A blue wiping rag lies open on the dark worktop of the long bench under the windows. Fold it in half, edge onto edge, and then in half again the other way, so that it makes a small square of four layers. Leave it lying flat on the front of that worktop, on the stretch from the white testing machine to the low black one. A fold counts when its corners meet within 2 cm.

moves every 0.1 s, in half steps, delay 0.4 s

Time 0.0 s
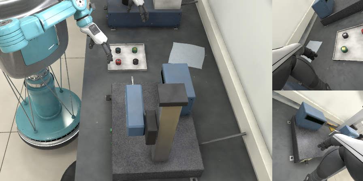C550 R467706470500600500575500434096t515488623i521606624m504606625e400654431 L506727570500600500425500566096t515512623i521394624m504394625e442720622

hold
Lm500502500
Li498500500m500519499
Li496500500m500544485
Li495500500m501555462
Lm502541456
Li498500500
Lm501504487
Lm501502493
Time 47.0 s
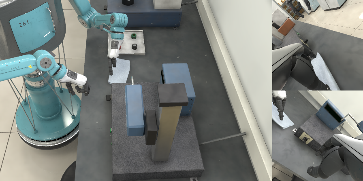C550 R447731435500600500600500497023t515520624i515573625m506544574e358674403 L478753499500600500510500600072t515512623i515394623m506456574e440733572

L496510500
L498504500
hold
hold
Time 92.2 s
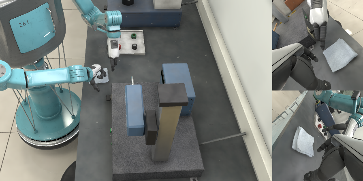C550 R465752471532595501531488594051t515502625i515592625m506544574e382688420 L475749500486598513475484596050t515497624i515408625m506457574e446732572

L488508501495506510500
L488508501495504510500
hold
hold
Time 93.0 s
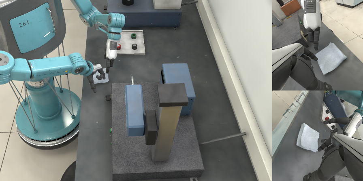C550 R463752468525596485536505593053t515500624i515593625m506544574e385682421 L469751501474596508484488598053t515500624i515407625m506457574e443732573

R500520502 L500520500502500500500
R500524502 L500524498
R502522502 L500520498
R502518502 L500516500
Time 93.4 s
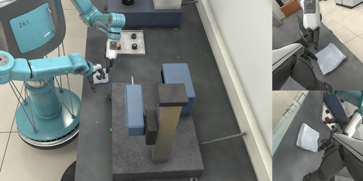C550 R463753468525596485536505593053t515500624i515593625m506544574e385682421 L470752501474596508485488598053t515500624i515407625m506457574e443733573

R500512502 L500514500
R500506500
hold
hold
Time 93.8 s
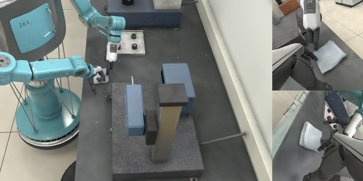C550 R464757469525596485536505593053t515500624i515593625m506544574e386685423 L470756500474596509485487598053t515500624i515407625m506457574e441733573

R502502500500498500500 L498502498
L498502496
R502502500500500500500i501500500 L495502492
R502502500 L495502492
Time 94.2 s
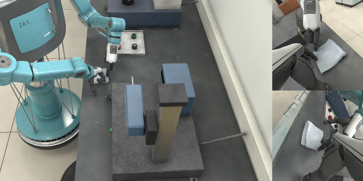C550 R464758469525596485536505593053t515500624i515593625m506544574e386686423 L470757500474596509485487598053t515500624i515407625m506457574e441733573

R504502500 L495502492
L497502492
hold
Li500499500
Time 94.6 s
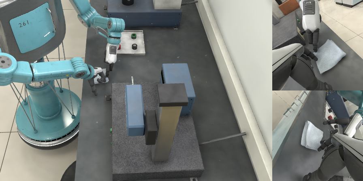C550 R464758469525596486536504593053t515500624i515593625m506544574e386686423 L469757499474596508485487598053t515500624i515407625m506457574e441733573

hold
hold
R502494498e504488498
R502484494500500500500 L500500500
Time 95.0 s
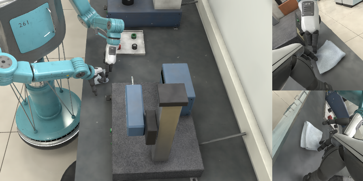C550 R464758469525596486536504593053t515500624i515593625m506544574e386686423 L468757498475596508485487598053t515500624i515407625m506457574e441733572

R503482492506498498500 L500490504i500498500
R503486490514496493500 L503478508
R505490490519494491500 L507472516
R505492490523492488500 L514472525502500502500i500501500
R505496490525492488500 L518474531
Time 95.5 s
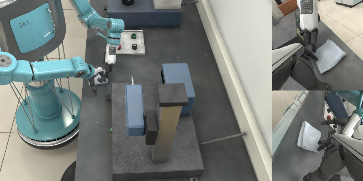C550 R465756468526596488535503594053t515500624i516593625m506544574e385685422 L468757498474596509485487598053t515500624i515406625m506457574e441734572

R505498490523492488500 L518476529
R504498494515496491500 L511484519
hold
hold
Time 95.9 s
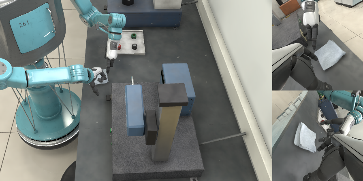C550 R466754467534594505530485594053t515500624i516593625m506544574e380693421 L471751503474596509485486598053t515500624i515406625m506457574e444732574

hold
R498500504488502507500 L493506490
R494500506477506512500 L489514483
R495500508473508514500e530442494 L489516481
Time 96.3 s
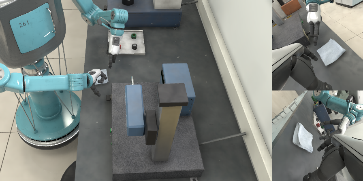C550 R466754466537592512527477593053t515500624i516593625m506544574e378697422 L472749506474596509485486598053t515500624i515407625m506457574e445731575

R493504509475508514500 L489516481500498498500
R494506506479508512500 L489518483
R494510504484506507500 L489520485
R498514502492502505500 L493520490498500500500
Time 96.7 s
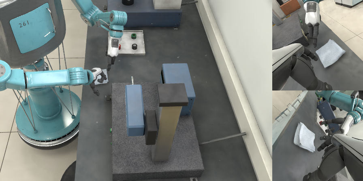C550 R465754467531595498532492594053t515500624i516593625m506544574e382689421 L471751503474596510485486598053t515500624i515407625m506457574e444732574

R500516502 L498520496
R500514502 L498516498
R500512500 L498512500
L500508500
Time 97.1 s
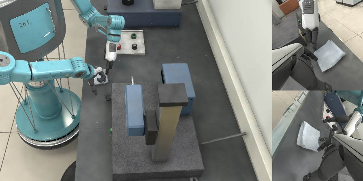C550 R464756467525596486536505593053t515500624i516593625m506544574e386684422 L469755500474596509484486598053t515500624i515407625m506457574e442733573

Ri499500500
hold
hold
R500502500
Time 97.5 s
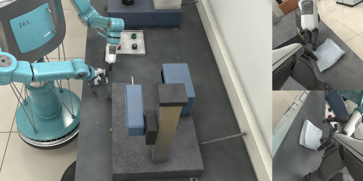C550 R464758467525596486536504593053t515500624i516593625m506544574e386685423 L468757500474596508484487598053t515500624i515407625m506457574e441733573

hold
L500502498
R500502502i501500500 L500502496
L498504494
R500502504 L497504492
Ri501500501 L497502492
R500502504 L500502494
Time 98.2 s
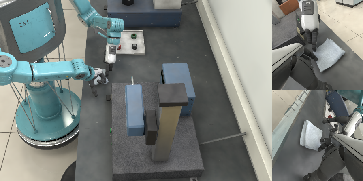C550 R464759468525596486536504593053t515500624i514593625m506544574e386685423 L468757499474596508484487598053t515500624i515407626m506457574e441733573

hold
Ri501500500
L500504500i500498499
hold
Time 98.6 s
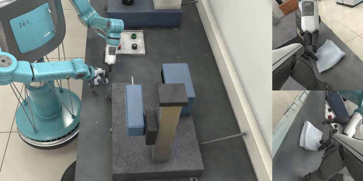C550 R464758468525596486536504593053t515500624i515593626m506544574e386685423 L468757497474596508484487598053t515500624i515407626m506457574e441733572

R500502500
R500494496
R502486494500500500500 Li499498500
R501482492506498498500i501501499
R501484492512496493500i500500499 L500500502
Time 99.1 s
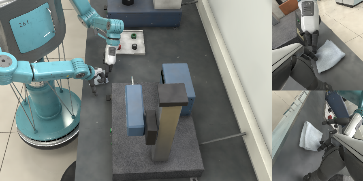C550 R464758468525596486536504593053t515500624i515593626m506544574e386685423 L468758497474596508484487598053t515500624i515407625m506457574e441733572

R501490490519494491500i499500500 L500490506i500500501
R501492488523492488500 L503478512e504498498
R501494488525492486500 L509470519
R501494490523492486500 L514470527502502500500i500501500
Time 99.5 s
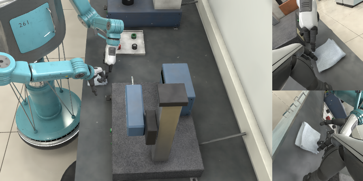C550 R464755467527596490534500594053t515500624i516593625m506544574e384686421 L468757497474596508484487598054t515500624i515405625m506457574e441733572

R501498492516496493500 L519472535i500501500
L519476535
L512486523
hold
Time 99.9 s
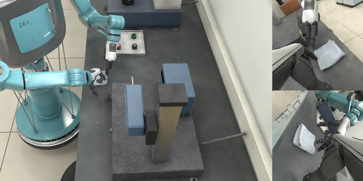C550 R465753465536593509528480594053t515500624i515593626m506544574e378695420 L470752501475596509484487598054t515500624i515406626m506457574e443733573

hold
L500500500
R500500502498500500500
R496500502488504505500e507474491 L492504503
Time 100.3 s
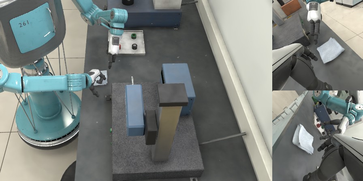C550 R465753465537592512527477593053t515500624i515593626m506544574e377696421 L472749506474596509485486598053t515500624i515406626m506457574e445731576

R490502503479508510500 L484510503500500502500
R490502501473508512500 L482512503
R490504503475508514500 L482512503
R492508501479508512500 L486512503
R494512500484506507500 L488512503
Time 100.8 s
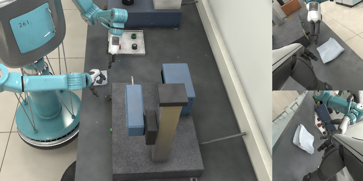C550 R465754465534594505530484594053t515500624i515593626m506544574e378691419 L471749507474596510485486598053t515500624i515406626m506457574e443732577

R496514500e512488505 L492512501
R498514498 L496512500
R500514500
R500512502 L500502500
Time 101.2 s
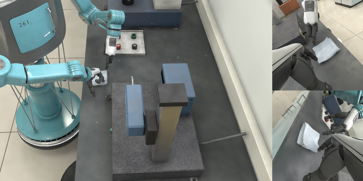C550 R462755465526596487536503593053t515500624i515593626m506544574e383683419 L468752507474596510485486598053t515500624i515406626m506457574e440732578

R500506500
hold
hold
hold
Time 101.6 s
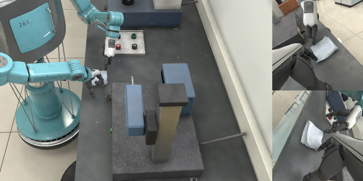C550 R462758465525596486536504593053t515500624i515593626m506544574e384684420 L467754507474596510485486598053t515500624i515406626m506457574e439733579

R500502500i501500500 L500506502498500500500
L500510502
L500512504
R500502498 L498510506
L499508508
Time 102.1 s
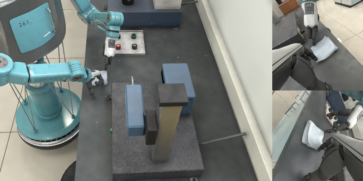C550 R462759465526596486536504593053t515500624i515593626m506544574e384684420 L467754507474596509485487598053t515500624i515406626m506457574e439733579

R500502500 L499506508
L500508506
L500508504
L500506504
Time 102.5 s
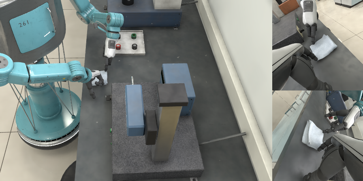C550 R462759464526596486536504593053t515500624i515594625m506544574e383684420 L467756509473596509485487598053t515500624i515406626m506457574e438733581

hold
hold
Ri500499499
L500500500i500502499
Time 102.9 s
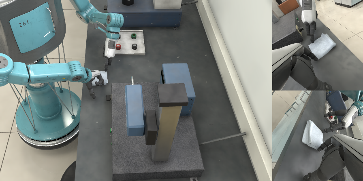C550 R462759465526596486536504593053t515500624i515594625m506544574e383684420 L467757510474596508485487598054t515500624i515406626m506457574e437733582

L500492498502500498500
L502484494
Ri500500501 L503484482
L504492472i500499500
L506498466i500499501e508504465
L506502468
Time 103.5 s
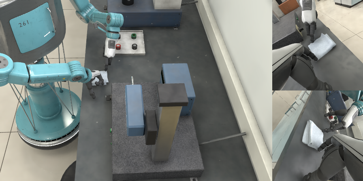C550 R462759465526596486536504593053t515500624i515593624m506544574e384684420 L467756509474596509485487598053t515500624i515408625m506457574e438733581

L502508476
Ri501500500 L503512484
L501514492
L502512498
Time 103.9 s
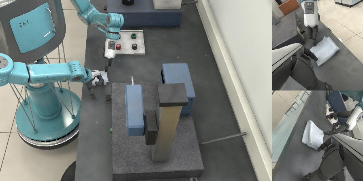C550 R462759465526596486536504593053t515500624i515593625m506544574e384684420 L468755504474596509485487598053t515500624i515406625m506457574e440733575

hold
L500504500
hold
Ri500500501
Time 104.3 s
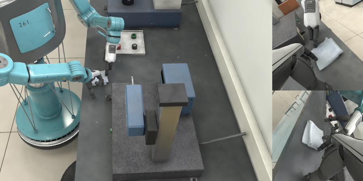C550 R462759464526596486536504593053t515500624i515593625m506544574e384684420 L468757501474596509485487598053t515500624i515407626m506457574e440733574

hold
L498502498
L498502496i500499499
L498502494
Ri501500499 L497502492
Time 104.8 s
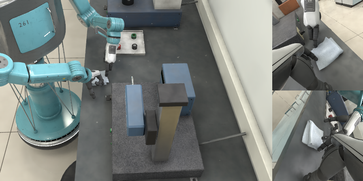C550 R462759465526596486536504593053t515500624i515593626m506544574e384684420 L468757500475596508485487598053t515500624i515407626m506457574e440733574

L497502492
L499502492
hold
hold
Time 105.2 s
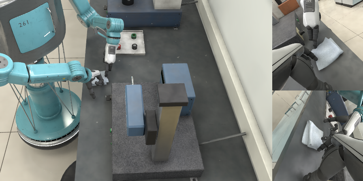C550 R462759465526596486536504593053t515500624i515593626m506544574e383684420 L468758499475596509485487598053t515500624i515407625m506457574e440734573

hold
R502490494 Li499499500
R503480490502498500500 Li499499501
R505480490514496493500
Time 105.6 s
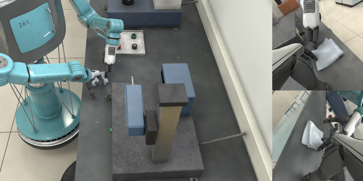C550 R462759465526596486536504593053t515500624i515594625m506544574e384684420 L468758498475596509485487598053t515500624i515407625m506457574e440734572

R507486491525492488500i499500500 L500500500
R508490493531488484500 L502490504
R508490495531490484500 L507480512
R506494498521494490500 L512472521
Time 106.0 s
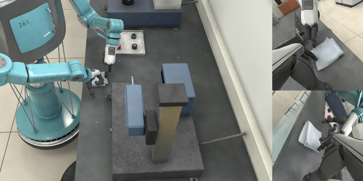C550 R462756463528596490535500594053t515500624i516593625m506544574e382685419 L468757498475596508485487598053t515500624i515406626m506457574e440733572

L514470527
L516472531
L516474533
L512484521
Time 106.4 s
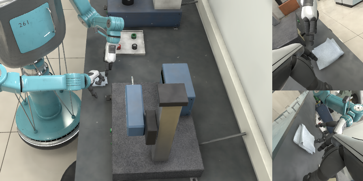C550 R464754463537592511528478593053t515500624i515594625m506544574e376695420 L469754501475596509485487598053t515500624i514406626m506457574e442733573

hold
hold
hold
R482492503484504501500 L500500494
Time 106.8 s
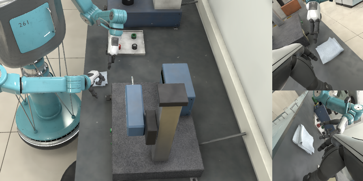C550 R464753463537592512527477593053t515500624i515594625m506544574e376695420 L472749506475596509485487598053t515500624i514406626m506457574e444731576

R464484505468508504500 L501500488
R454482505462508507500e503406462 L501500482500500502500
R454486505466508506500e512406475 L498502478
R452492503478506504500 L496506470
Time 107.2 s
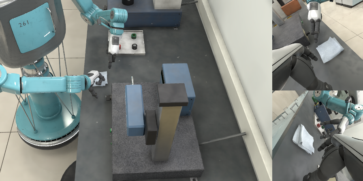C550 R463753463536593507528482594053t515500624i515594625m506544574e376693418 L472749506474596509485487598053t515500624i514406626m506457574e444731576

R452498499 L491506461
R454508497498502502500 L487508453
R460514497 L486510451
R470520500 L489510453
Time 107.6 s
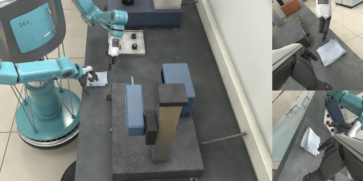C550 R453750463533593483534505594053t515500624i515594625m506544574e376676412 L472749501473596509485486598053t515500624i514406626m506457574e446732572

R482526499 L489510457
R494528500 L491512463e490502471
R500524500 L492516471
R502518500 L495520482
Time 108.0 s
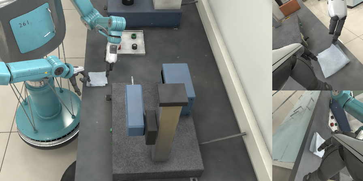C550 R445753463533593482535506594053t515500624i515594625m506544574e371676409 L469751491473596509485486598053t515500624i514406626m506457574e446732565

R502512500 L497522492
R502506500 L500520498
L500516500
hold
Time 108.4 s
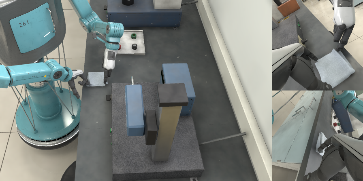C550 R444758463532593482535506594053t515500624i515594625m506544574e371679410 L467754485474596509485486598053t515500624i514406626m506457574e444732560

hold
Li501501499
hold
hold
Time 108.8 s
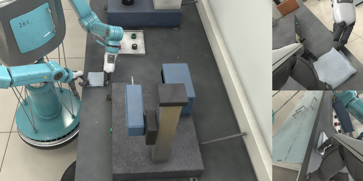C550 R444758463532593482534506594053t515500624i515594625m506544574e371680410 L467758484474596509485487598054t515500624i514406626m506457574e443733560

R500502500i501499501 L500502500
hold
L496502500
L494502500i500499501
L492502501
Ri501500500 L492502499e505498508
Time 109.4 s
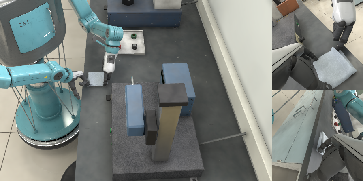C550 R444758463533593482534506594053t515500624i515593626m506544574e371680410 L467758484474596509485487598053t515500624i515407625m506457574e443733561

L494502498e507498508
Li500501500
hold
Ri500501500
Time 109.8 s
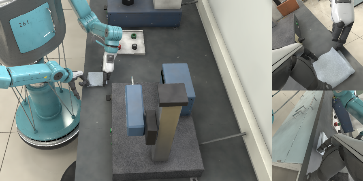C550 R444758463533593483535505594053t515500624i515593626m506544574e371680410 L466758484474596508485487598053t515500624i515406626m506457574e443733562

R500500500
R496486500
R496472500i501500499
R502466502
R510472503
R520484503i499500500 Li500502500
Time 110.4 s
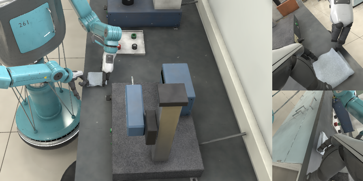C550 R444758463532593483535506594053t515500624i515594626m506544574e370679410 L466758484474596509485487598053t515500624i515406625m506457574e443733562

R524492502
R516496503
hold
hold
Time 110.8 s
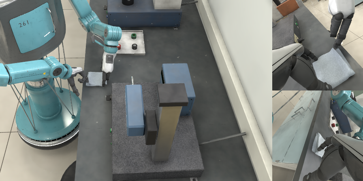C550 R445752463532593482534506594053t515500624i516593625m506544574e371676409 L466758484474596509485487598053t515500624i515406625m506457574e443733562

hold
R498510502e502500502 Li501501500
R496520502e502506502
R492518503e498508500
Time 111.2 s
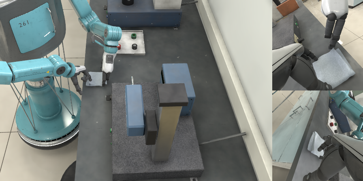C550 R448751464532593482534506594053t515500624i515593625m506544574e373676410 L466758484474596509485487598053t515500624i515407625m506457574e443733562

R486514501
R486510499
R486510499
R488510499 Li500501500
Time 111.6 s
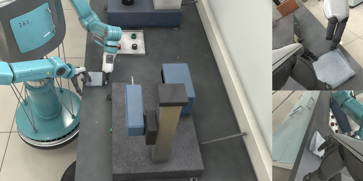C550 R447754464532593482535506594053t515500624i515593625m506544574e373677410 L466758484474596509485487598053t515500624i516407625m506457574e443733562

R488510499
R492510501
R496510500 Li499501501
R498508500
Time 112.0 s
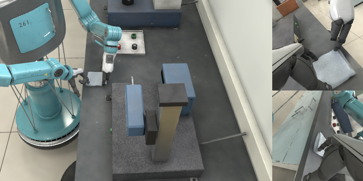C550 R444756464532593482535506594053t515500624i515593625m506544574e371678410 L466758484474596509485487598053t515500624i516407625m506457574e443733562

R498508500
Li499500500
R500504498500500500500i501500501
hold
